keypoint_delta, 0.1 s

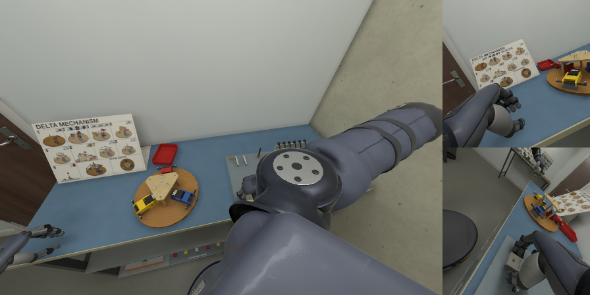R 128 634 303, 1 100 0, -99 1 -15, 42, tips 15 18 124, 23 76 126, 6 75 125, -10 40 66, -21 39 60. L -545 563 120, 27 88 38, 19 34 -92, 20, tips 15 -30 124, 21 -64 126, 4 -64 125, -12 -65 122, -27 -67 110. Base. Head -55 46. Camera 663, 0 72 70, 100 0 0

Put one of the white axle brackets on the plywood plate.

R500500500489500498511500502t500506500i500493500m500495500r499500500l499500500 L500500500499498504501501496t500500500i500500500m500500500r500499500l500499500 B500500500
